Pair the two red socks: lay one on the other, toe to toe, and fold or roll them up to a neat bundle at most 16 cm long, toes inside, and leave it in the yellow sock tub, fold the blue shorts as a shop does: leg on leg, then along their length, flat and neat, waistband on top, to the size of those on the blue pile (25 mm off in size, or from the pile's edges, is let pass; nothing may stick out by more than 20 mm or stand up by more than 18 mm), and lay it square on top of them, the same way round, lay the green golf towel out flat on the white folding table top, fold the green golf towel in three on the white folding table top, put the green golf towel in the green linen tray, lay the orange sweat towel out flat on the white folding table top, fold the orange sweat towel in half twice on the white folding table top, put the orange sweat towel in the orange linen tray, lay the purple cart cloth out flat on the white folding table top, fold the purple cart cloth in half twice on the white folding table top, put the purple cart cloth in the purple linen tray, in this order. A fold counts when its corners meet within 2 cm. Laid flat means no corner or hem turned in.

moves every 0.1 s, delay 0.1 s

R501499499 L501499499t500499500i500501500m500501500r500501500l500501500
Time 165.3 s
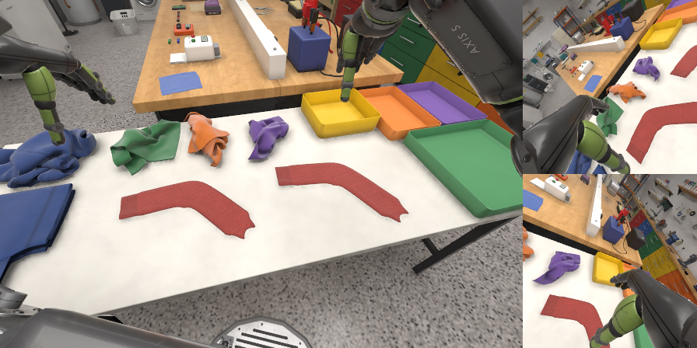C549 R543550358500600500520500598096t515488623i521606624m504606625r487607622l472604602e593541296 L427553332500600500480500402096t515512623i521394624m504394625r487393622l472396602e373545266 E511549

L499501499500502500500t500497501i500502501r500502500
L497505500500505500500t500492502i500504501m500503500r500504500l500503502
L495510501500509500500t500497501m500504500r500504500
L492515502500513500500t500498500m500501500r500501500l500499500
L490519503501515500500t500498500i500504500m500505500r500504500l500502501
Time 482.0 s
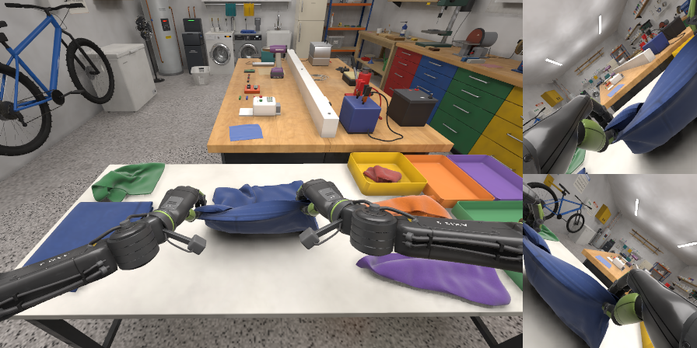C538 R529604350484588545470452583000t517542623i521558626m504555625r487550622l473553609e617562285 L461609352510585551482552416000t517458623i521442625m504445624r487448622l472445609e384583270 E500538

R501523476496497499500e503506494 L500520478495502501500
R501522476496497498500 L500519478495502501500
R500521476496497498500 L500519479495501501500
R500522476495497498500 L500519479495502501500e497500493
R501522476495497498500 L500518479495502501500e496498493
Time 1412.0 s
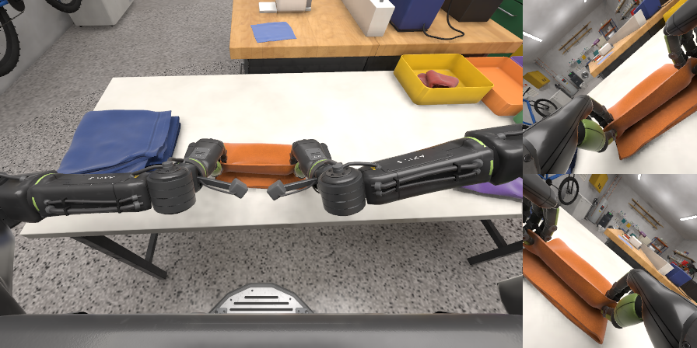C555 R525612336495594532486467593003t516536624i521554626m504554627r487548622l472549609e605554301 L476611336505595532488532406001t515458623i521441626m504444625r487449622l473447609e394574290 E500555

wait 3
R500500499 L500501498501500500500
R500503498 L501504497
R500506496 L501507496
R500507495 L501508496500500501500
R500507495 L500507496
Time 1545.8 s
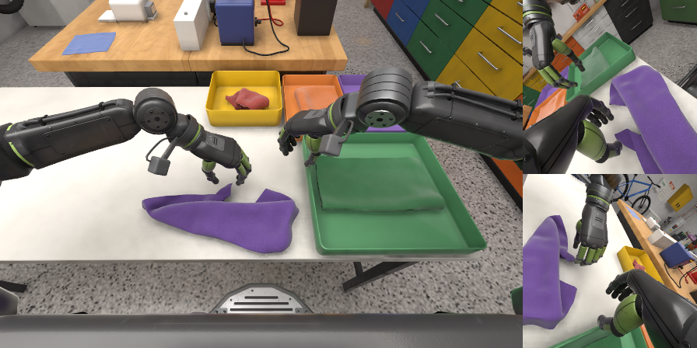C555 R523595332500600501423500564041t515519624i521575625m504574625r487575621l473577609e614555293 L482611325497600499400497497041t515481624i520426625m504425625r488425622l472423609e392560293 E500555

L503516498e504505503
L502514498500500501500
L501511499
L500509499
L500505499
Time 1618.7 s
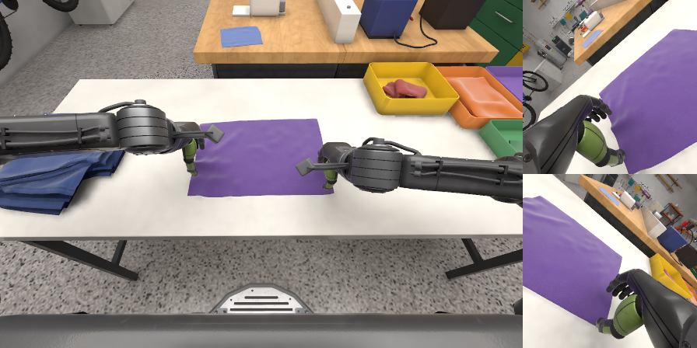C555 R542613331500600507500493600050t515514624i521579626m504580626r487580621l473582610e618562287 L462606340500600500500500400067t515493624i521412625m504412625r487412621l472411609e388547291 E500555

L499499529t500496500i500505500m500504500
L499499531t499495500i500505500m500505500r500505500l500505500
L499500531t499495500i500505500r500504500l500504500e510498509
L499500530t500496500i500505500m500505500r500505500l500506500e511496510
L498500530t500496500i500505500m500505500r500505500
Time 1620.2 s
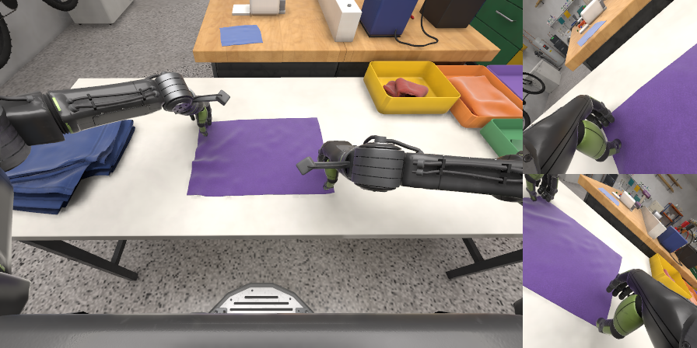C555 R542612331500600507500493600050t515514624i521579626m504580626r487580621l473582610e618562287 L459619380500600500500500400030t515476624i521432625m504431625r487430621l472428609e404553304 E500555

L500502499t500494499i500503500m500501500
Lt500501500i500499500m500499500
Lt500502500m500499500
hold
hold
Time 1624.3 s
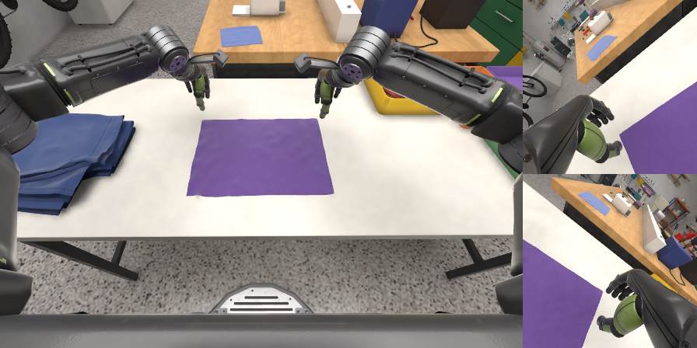C555 R543595377500600501501499600044t515518624i521576626m504576626r487577621l472579610e602554303 L459601390500600500499500400041t515481624i521425626m504425626r487425621l472423609e409546307 E500555

R501500528500500500500 L499492505
R501501523 L499493504
R500501516e487497508 L499494502
R500500510 L500496501e503497501
R501499504
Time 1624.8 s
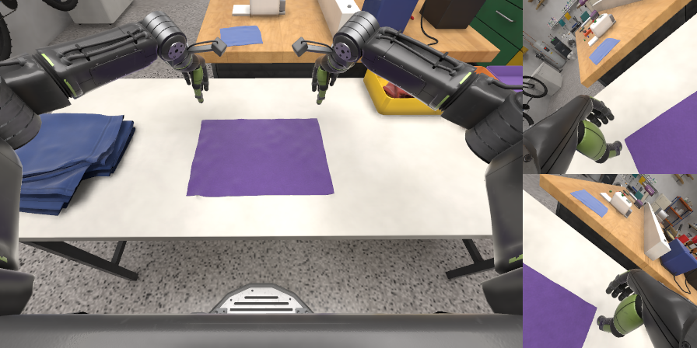C555 R543596391500600500500500600043t515518624i521576626m504576626r487576621l472578610e593552308 L459596393500600500499500400041t515481624i521425626m504425626r487424621l472422609e411545307 E500555

hold
hold
hold
R500498499
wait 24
R500503499 L500503498
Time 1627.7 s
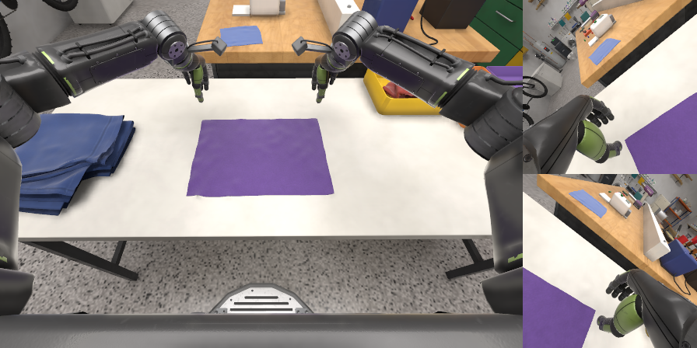C555 R543596393500600501500499600043t515518624i521576626m504576626r487576621l472578610e593552308 L459597394500600500499500400041t515481624i521425626m504425626r487424621l472422609e411544308 E500555

R500507499499500500500 L499507498
R500512500498500500500 L499512498499500500500
R499515500 L499515499
R499518500499500500500 L499518499499500499500
R500519499498500500500 L499519498499499499500
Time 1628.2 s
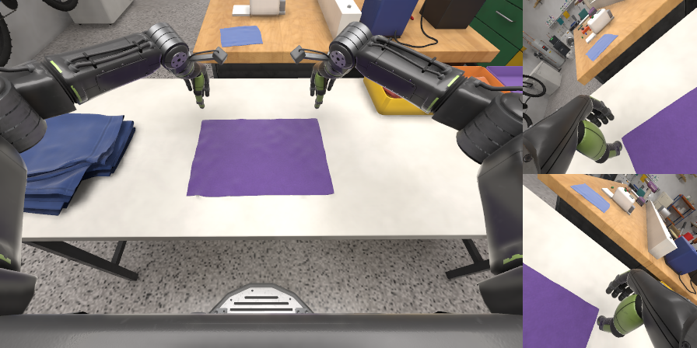C555 R543603393500600498500502600043t515518624i521576626m504576626r487576621l472578610e592555309 L458603393500600499499499400041t515481624i521425626m504425626r487424621l472422609e412547308 E500555

R499520499 L499519497499499500500
R499520499 L499518498499500500500
R499520499 L499519498
R499519499500500500500 L499519498e503507501
R500517499 L499517498
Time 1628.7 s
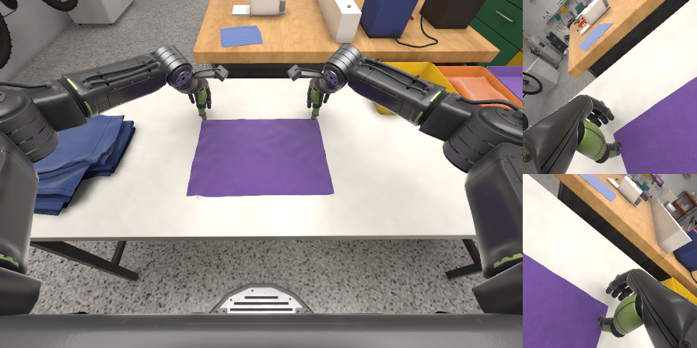C555 R543614393500600497500503600043t515518624i521576626m504576626r487576621l472578610e590560309 L458614393500600496500496400041t515481624i521425626m504425626r487424621l472422609e412552308 E500555

R500515499 L499513499
R500510499 L500510499
R500506499 L500506499
L500502499
hold
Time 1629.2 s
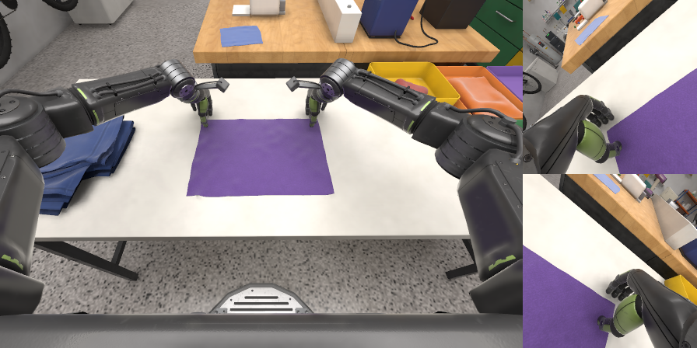C555 R543621393500600496500504600043t515518624i521576626m504576626r487576621l472578610e589564308 L458621393500600496500496400041t515481624i521425626m504425626r487424621l472422609e413555308 E500555

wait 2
L500499498
R500500499 L500500498
R500501499 L500501499
R500501499 L500501499
R500501499 L500501499
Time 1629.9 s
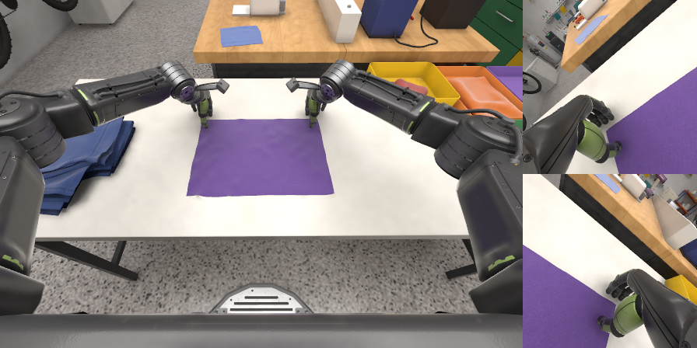C555 R543621393500600496500504600043t515518624i521576626m504576626r487576621l472578610e589564309 L458621392500600497500497400041t515481624i521425626m504425626r487424621l472422609e413556308 E500555

R500501498 L500501499
R500501498 L500501499
Li500499500
hold
R500500499
hold
Ri500499500r500497500l500496500 Lt500499500i500501500r500503500l501503500
R500500498t500505500i500497500m500498500 L501501497t501495500i500503500m500502500
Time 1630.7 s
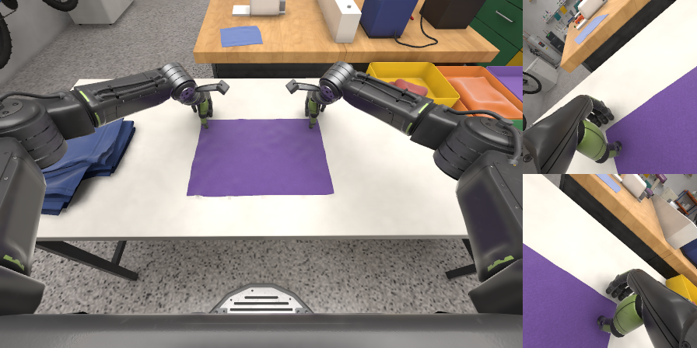C555 R543622393500600497500503600043t515518624i521575625m504576625r487576621l472578610e589565309 L458622393500600497500497400041t515481624i521425625m504425625r487424621l472422609e413556308 E500555

R500500497t501510498i500495499m500497499r500494500l500494500 L501501496t501490498i500505499m500503499r500506500l500505500
R500500495t501514498i500492499m500496499 L500501495t501487498i500508499m500504499r500504500
R500499495t500509498i500494499m500496499r500495500l500496500 L499501495t501492498i500506499m500504499r500505500l500505500
R501499496t500508499i500494500m500496500r500496500l500496500 L499500495t500493499i500506500m500504500r500504500l500504500
R501499496t500503500m500496500r500496500l500496500 L499500495t500498500i500503500r500504500l500505500
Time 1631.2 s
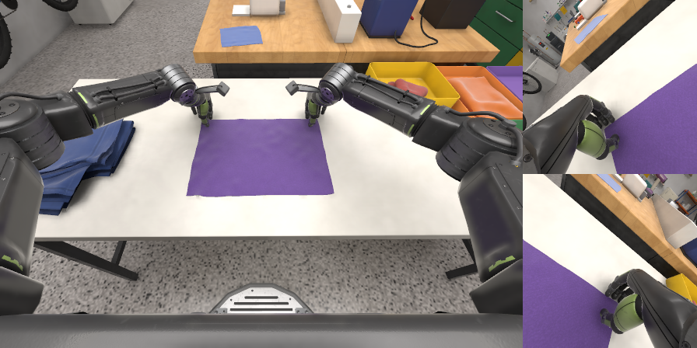C555 R543622392500600497500503600024t516530622i521568625m504571624r487569621l472571610e589565308 L458622391500600497499497400023t516469622i521432625m504429624r487431621l472429609e412556308 E500555

R500498496t500505499i500496499m500496500r500497500l500496500 L500500495t500495499i500505499m500503500r500503500
R500499496t500502500m500496500r500496500l500496500 L500500495t500498500i500504499m500503500r500504500l500504500
R500499496t500505499i500496499m500496500l500496500 L500500496t500495499i500505499m500503500
R500498496t500501500i500498500m500498500r500497500 L500500496t500495499i500504500m500503500
R499498496t499497503i500495502m500496501r500495500l500494500 L500500495t500495499m500503500r500502500l500502500
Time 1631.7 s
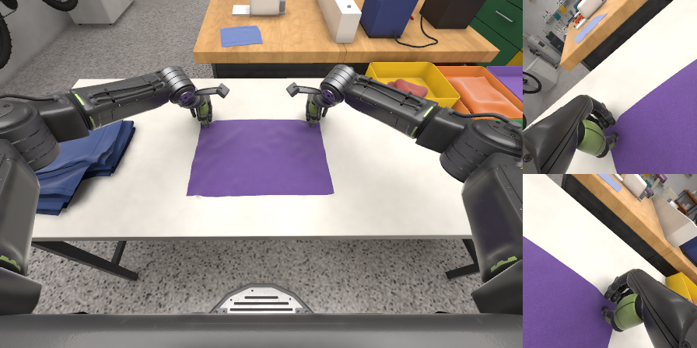C555 R543622390500600497500503600013t516536622i521563624m504565625r487563621l472565610e591565307 L458622390500600497500497400013t516464622i521438624m504434624r487437621l472435609e411556307 E500555

R499499496t499496503i500500502r500495500l500494500 L499500495t500496499i500503499r500502500l500502500
R500501496t499498502i500498501m500496500r500495500l500494500 L499501496t500496499i500504499m500503499r500503500l500503500
R501502496t500504500i500494500m500495500r500495500l501493499 L500501496r500503500
Rt500505500i500494500m500495500r500495500l501494500 Lm500502500
Rt500505500i500493500m500495500r500495500l500494500 Lm500502500l501501500
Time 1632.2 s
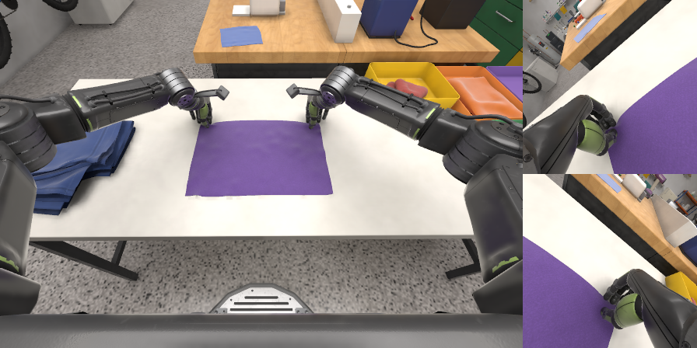C555 R543622389500600497500503600011t515534625i521560626m504560625r487556622l472556609e592565307 L458623388500600497500497400005t516459621i521441623m504438624r487440621l472438609e410556307 E500555

R500503498t500506500i500492499m500494500r500495500l500495500 Lt500497500i499502500l500501500
Rt500507499i500491498m500494499r500495500l500495500 Lr500501500l500502500
Rt500508499i500495498m500494499r500495500 Li500503500m500502500
Rt500507499m500495500r500496500 L499501499t500496499m500503500r500502500l500502500
Rt499507499m500495500 Li500504499
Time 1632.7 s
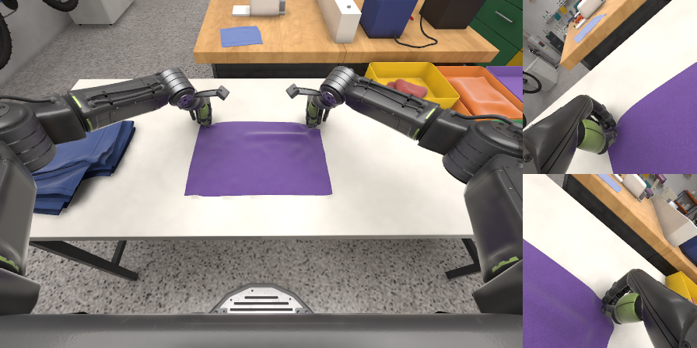C555 R542622389500600497500503600000t516539625i521553625m504552625r487549622l472549610e592565307 L458622388500600497500497400003t517458621i521442624m504439624r487442621l472440609e410556307 E500555

Rt500501499m500495500 Lt500496499m500503500r500502500l500502500
Rt500505498i499497499m500500499 Lt499496499i500505499r500502500
Rt500511496i499494498m500499499
Rt501517494i499492497m501498498 Lt499495498m500502499l500501500
Lm500503499r500501500l500502500
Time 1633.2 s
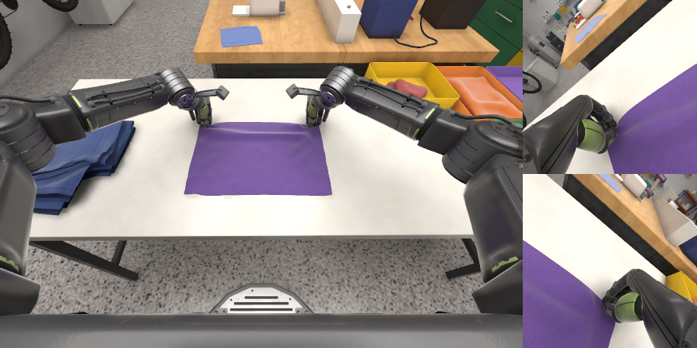C555 R542622389500600497500503600000t516545624i521552625m504549625r487547622l472549610e592565307 L458622388501600497500497400001t517458622i521443624m504441624r487444621l472442609e410556307 E500555

Lt500494498i499505498
Rm500498499
hold
Lr500501500
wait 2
R501501500t500510496l500501500 L499501501
R501501502501500499500t500503498i500498499m500502500r500504500l500504500 L499501502501500501500i500505499
R501500505502500499500t499488501i500508501m500508501r500513500l499514500 L500500504502500500500t499499499i500502499m500499500r500497500l500497500
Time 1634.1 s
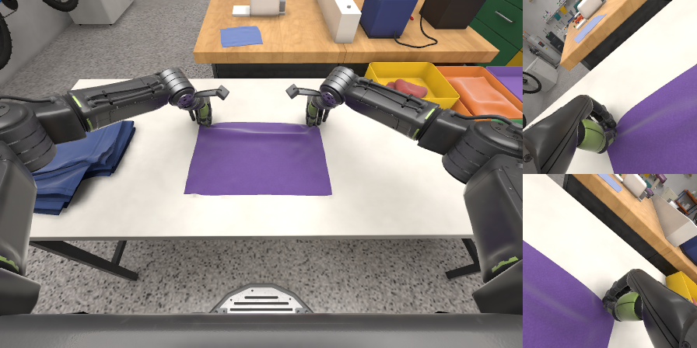C555 R542622389500600497500503600000t516546623i521553625m504549624r487547622l472549610e592565307 L458622388501600497499497400000t517458622i521443624m504443624r487446621l472444609e410556307 E500555

R501499507503500500500t499490501i500505501m500508501r500508500l501508499 L500499506503500500500t499508502i500496501m500495501r500492500l500492501
R501498508503500500500t499477501i500516500m500516501r500519500l500516500 L500498508503500500500t498519503i500486501m500486501r500486500l500485500
R500497507503500500500t499487501i500508500m500509501r500506500l500506500 L501497508503500500500t498514503i500491501m500493501r500491500l500492500
R500497506503500500500t500477499i500515500m500516500r500513500l500511500 L501497507503500501500t499524501i500481500m500485500r500484500l500488500
R500497505503500500500t500489499i500503500m500506500r500504500 L501497505503500501500t500512500i500496500m500497500r500495500l501495500
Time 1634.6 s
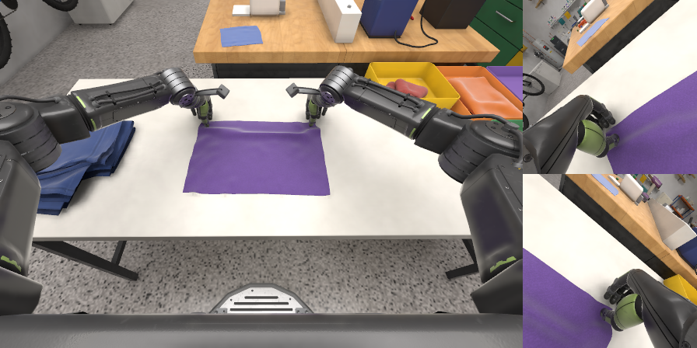C555 R543622393500600502500498600023t515527624i521566625m504564625r487565622l472565610e590566307 L458622392500600502499502400025t515472624i521433625m504432625r487434621l472432609e411557307 E500555

R500497504503500500500t500487500i500513500m500514500r500514500l500515500 L500497503502500500500t500520499i500489500m500489500r500488500l501487500
R500497502t500496501i500509500r500511500l500513500 L500497502t500509499i500495500
Rt500498501 L500498501501500500500t500503500
Lt500496500
hold
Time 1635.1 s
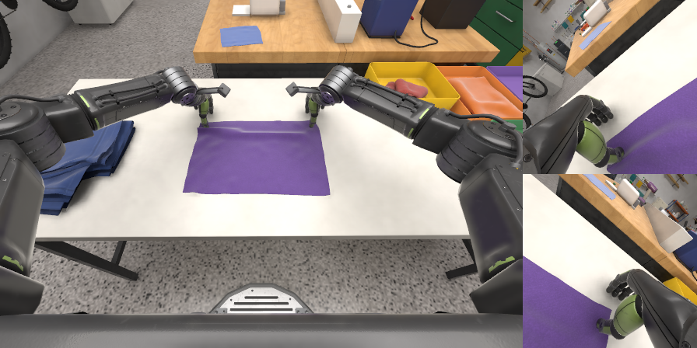C555 R543621395500600505500495600050t515514625i521579626m504578626r487579622l472581609e590566308 L458621394500600504499504400054t515490624i521421625m504421625r487421621l473419609e412557308 E500555

hold
hold
R499497498t500501500i500499500m500499500r500499500l500499500 L499496497t500499500r500503500l500504500
R498496496499500500500t500502500r500497500l500497500 L499494496499500500500t501494500i500503500m500501500r500506500l500506500
R497495494498501500500t501506499i500497499m500498499 L499494494498500499500t500497500m500503500r500502500l500502500
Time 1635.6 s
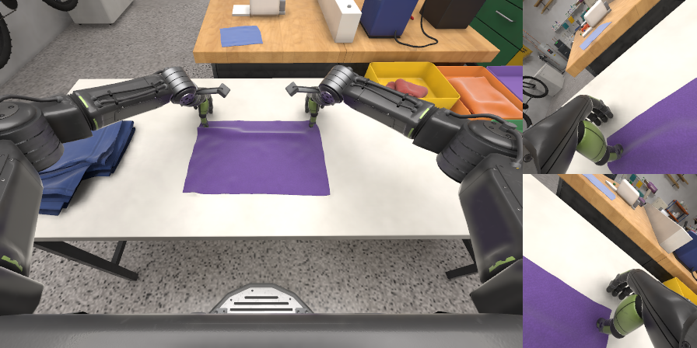C555 R542621395500600504500496600049t515515625i521579626m504579626r487579622l472581609e590566307 L458621394500600504499504400050t515486624i521421625m504420625r487422621l473420609e411557307 E500555

R497495493498501500500t500503500i500497500m500497500 L500495493497500499500t500495500m500502500r500503500l500503500
R498497494498500500500t500505500m500498500l500499500 L500496493t500499500i500502500m500503500r500499500l500499500
R499499494t500499500i500501500m500501500 L500498494t500496500i500502500m500501500
R499502495t500499500i500499500m500499500 L500501495t500501500i501500500
R500504496 L500503496i501500500
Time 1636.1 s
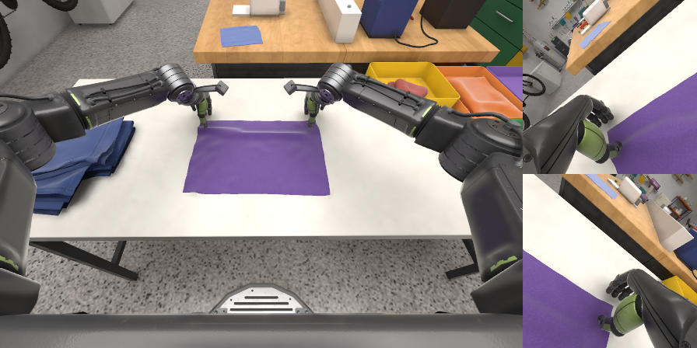C555 R541620392500600501501499600044t515518624i521577625m504577625r487577622l472579609e591565307 L458620391500600501500501400041t515480624i521425625m504424625r487424621l473422609e409556306 E500555

R500504497i500499500m500499500 L500504498i500499500
R500503498 L500503498i499500500
L500501498
hold
L500499499
hold
R500499499
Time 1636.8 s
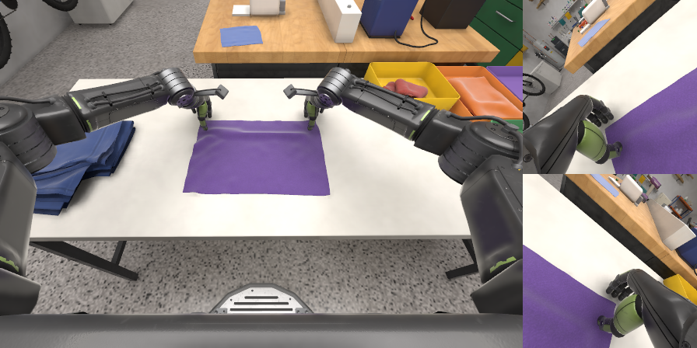C555 R541622391500600501501499600043t515518624i521576625m504576625r487577622l472579609e591566307 L457621390500600501500501400043t515482624i521424625m504424625r487424621l473422609e409557306 E500555

R500500499 L500500499
R500501499 L500501499
R500502499 L500502499
R500503499 L500502499
L500502499
hold
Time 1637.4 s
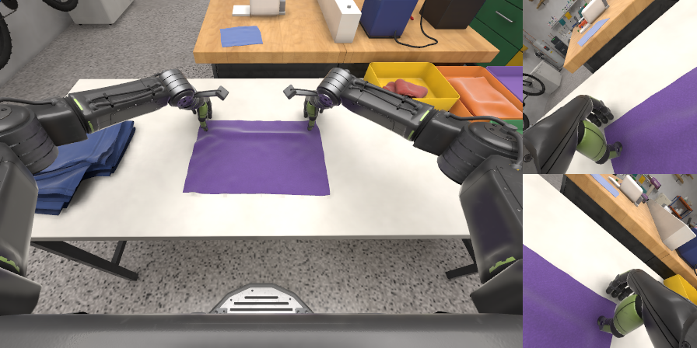C555 R541622392500600501501499600043t514518624i521576625m504576625r487577622l472579609e591566307 L457622391501600501499501400043t515482624i521424625m504424625r487424621l473422609e410557307 E500555

L500503499
Rt501500500
Lt501500501
hold
Rr500496500l500496500 Lr500504500l500504500
R500503497t501505500i500498500m500499500r500494500l500494500 L499503498t501495500i500503500m500502500r500506500l500506500
R500503496i500496500m500495500l500496500 L499502497i500505500m500505500r500504500l500503500
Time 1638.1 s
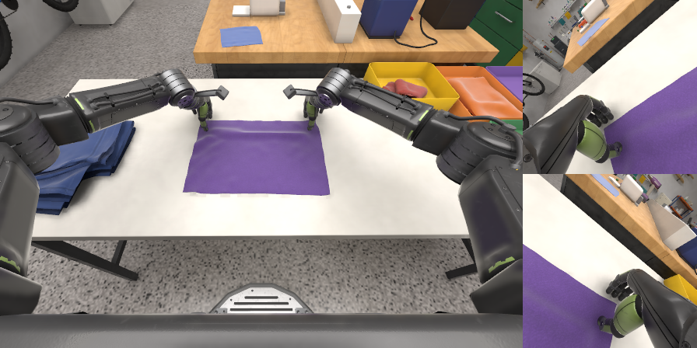C555 R541622392500600501501499600043t514518624i521576625m504576625r487575622l472577609e590566308 L458622391501600501500501400043t514482625i521424625m504424625r487425621l473424609e410557307 E500555

R501503496i500495500l500498500 L499502496r500502500l500502500
R501503496t501501500i500499500m500499500r500498500l500497500 L500502496t500495500i500505500m500505500r500503500l500503500
R501503496t501506499i500497499m500500499r500497500l500496500 L500502496i500504500m500505500
R500502496t500503500i500495500m500495500r500495500l500495500 L500502496t500496500i500505500m500505500r500505500l500504500
R500502496i500496500m500495500 L499502496t501495500i500504500m500505500l500504500
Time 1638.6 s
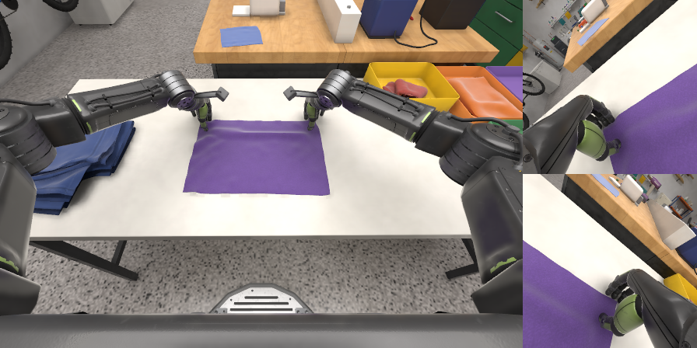C555 R541622390500600501501499600033t515524624i521571625m504572625r487569622l472571609e591566307 L458622389501600501500501400030t514476624i521431625m504431625r487431621l472429609e409557306 E500555

R501503496t501502501i500497501m500491501r500495500l500495500 L499503496i500505500m500505500r500505500l500505500
R501503496t501502501i500496500m500495500 L499502496t501496500m500504500
R501503496t501508501i500496500m500495500r500495500l500494500 L499502496t501495500i500505500m500505500r500505500l500505500
R501503496t501503501i500495500m500495500 L500503496i500504500m500504500r500504500
R501504495t501504500i500495500m500495500r500495500l501495500 L500503496t500496500i500505500m500505500r500505500l500506500
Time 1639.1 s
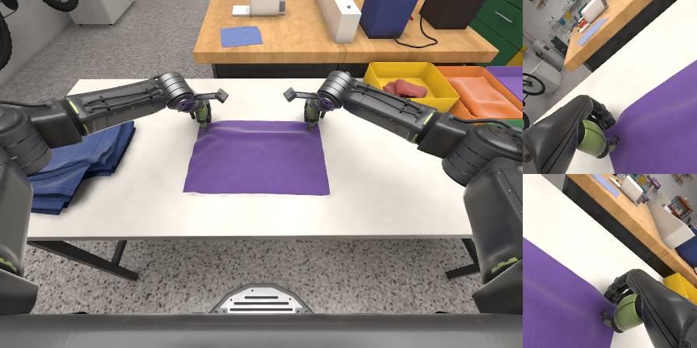C555 R541622389500600502501498600020t514529625i521564625m504563625r487562622l472564609e592567307 L457622388501600501499501400018t515471624i521438625m504438625r487438622l472436610e408557306 E500555

R501504496t501506500i500495500m500495500 L500503496t500496500i500504500m500504500r500504500
R500504496i500495500m500494500r500494500l500494500 L499502496t501496500i500505500m500505500r500505500l500506500
R500503496i500495500m500495500r500494500l500495500 L499502496t501496500i500505500m500505500r500505500l500506500
R501503496t500506500i500495500m500495500r500494500l500495500 L499503497t500496500i500506500m500505500r500505500l500506500
R501503497t501506500i500494500m500494500r500494500l500494500 Lt500496500i500506500m500505500r500505500l500506500
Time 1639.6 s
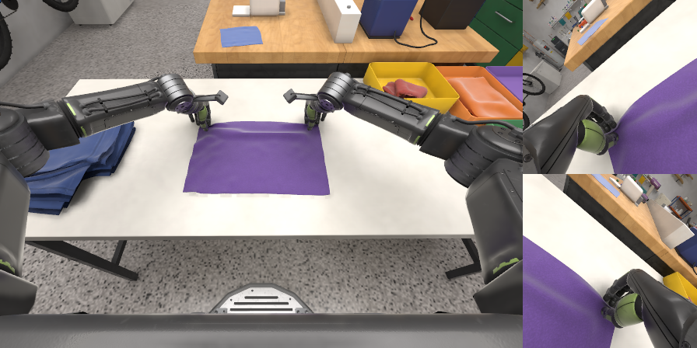C555 R541622388500600501501499600006t515535625i521557626m504555626r487554622l472556609e593567306 L457622386501600501499501400005t515465624i521445626m504445625r487445622l472444610e407557305 E500555

Rt500506500i500494500m500495500r500494500l500494500 L500503498t500496500i500506499m500505500r500505500l501506500
Rt500507500i500494500m500494500r500495499l500494500 Lt500495500i500507498m500506499r500505500
R501504498t500503499i500493498 Lt501496499i500504499m500502499r500505500
Rt501510497m500497498 L499503498t501490497i500507498m500504498
Rt502517494i499492497m500495497 Lt502484494i499511496m501505497
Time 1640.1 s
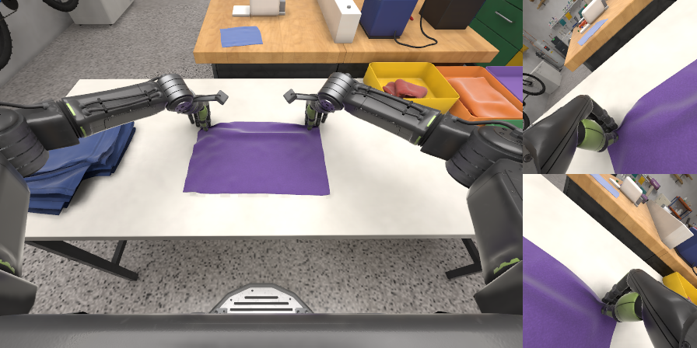C555 R541622387500600502501498600000t514536626i521551626m504550627r487547621l472549610e594567306 L458622386501600502500502400001t514464625i521448626m504449626r487452622l473451610e407557305 E500555

Rt502522493i499491497m500494497 Lt502482494i499511496m501506497
hold
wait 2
R501499498 L500498498
R501494497 L500493497499500501500
R501486496 L500485496
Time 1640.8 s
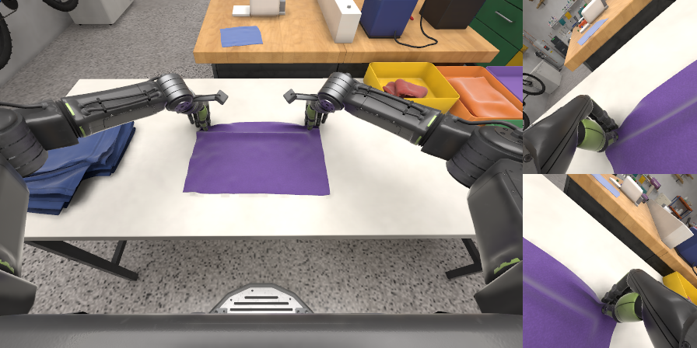C555 R541621387500600501501499600000t514538626i522551626m503550627r487547621l472548610e594566306 L457622386500600501500501400000t515463625i521450626m504450625r487453622l473451610e406557305 E500555

R501479495t503520493 L500479494
R500476492 L499476492501500500500
R499477489 L499476490
R499479486 L499478487501500501500
R499480484501499500500 L499480485
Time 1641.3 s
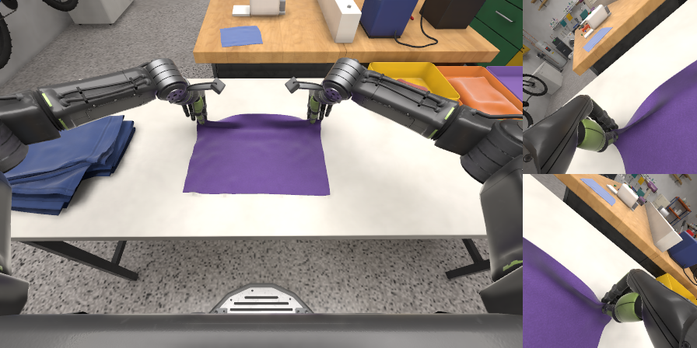C555 R541611383500600502501498600000t514539626i522551626m503550627r487547621l472548610e597563305 L457611382500600502500502400000t515463625i521449626m504450625r487453622l473451610e403553303 E500555

R499483482502499500500 L499483483502500500500
R500487480502500500500 L499487481
R499490477503500500500 L498489478503500500500
R499491475503500500500 L498491477504500500500e486495489
R499494474503500500500e512497492 L498493476503500500500
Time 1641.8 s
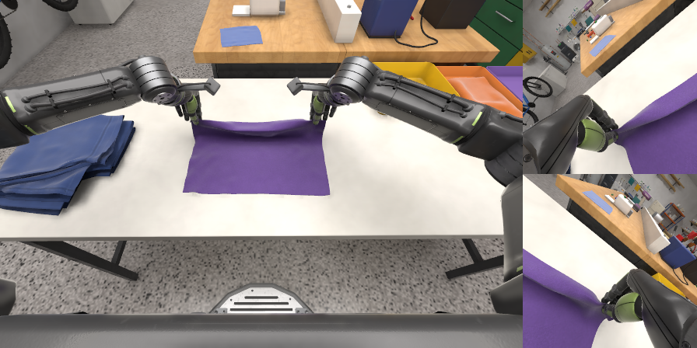C555 R541603372500600506500494600000t514539626i522551626m503550627r487547621l472548610e603560301 L456603372499600507500507400000t515463625i521449626m504450625r487453622l473451610e396550298 E500555

R499496474503500500500 L499495476503500500500
R499498475503500500500 L498498476503500500500
R499501475503500500500 L498502476503500500500
R499502474503500500500 L498503476503500500500
R498503474503500500500 L498503476503500500500
